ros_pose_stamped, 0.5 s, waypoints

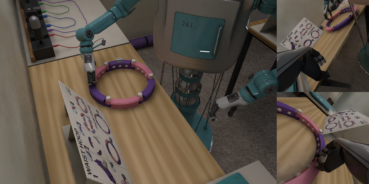R 258 -450 55, -1 -2 -100, 90 45 -2, 28, tips 15 25 124, 21 67 125, 4 70 126. L 350 175 118, 0 0 -100, -37 93 0, 32, tips 15 -23 124, 22 -70 126, 4 -71 126. Base. Camera 1074 71 897, -67 -23 -70, -33 94 0
right_pose: {position: {x: 0.2575, y: -0.4496, z: 0.0548}, orientation: {x: 0.526, y: 0.850, z: -0.012, w: 0.001}}
right_gripper: {position: 0.0284}
right_thumb: {thumb_x: 0.0153, thumb_y: 0.0251, thumb_z: 0.1245}
right_index: {index_x: 0.0208, index_y: 0.0670, index_z: 0.1252}
right_middle: {middle_x: 0.0043, middle_y: 0.0699, middle_z: 0.1257}
left_pose: {position: {x: 0.3497, y: 0.1745, z: 0.1178}, orientation: {x: -0.188, y: 0.982, z: 0.001, w: 0.001}}
left_gripper: {position: 0.0323}
left_thumb: {thumb_x: 0.0151, thumb_y: -0.0233, thumb_z: 0.1245}
left_index: {index_x: 0.0216, index_y: -0.0704, index_z: 0.1259}
left_middle: {middle_x: 0.0042, middle_y: -0.0708, middle_z: 0.1257}
base: {forward: 0.0000, left: 0.0000, turn_left: 0.000}

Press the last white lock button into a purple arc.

right_pose: {position: {x: 0.2620, y: -0.4502, z: 0.0568}, orientation: {x: 0.527, y: 0.850, z: -0.013, w: 0.001}}
right_gripper: {position: 0.0003}
right_thumb: {thumb_x: 0.0163, thumb_y: 0.0415, thumb_z: 0.1215}
right_index: {index_x: 0.0208, index_y: 0.0555, index_z: 0.1236}
right_middle: {middle_x: 0.0044, middle_y: 0.0615, middle_z: 0.1238}
left_pose: {position: {x: 0.3494, y: 0.1738, z: 0.1170}, orientation: {x: -0.188, y: 0.982, z: 0.001, w: 0.000}}
left_gripper: {position: 0.0324}
left_thumb: {thumb_x: 0.0153, thumb_y: -0.0227, thumb_z: 0.1245}
left_middle: {middle_x: 0.0037, middle_y: -0.0701, middle_z: 0.1256}
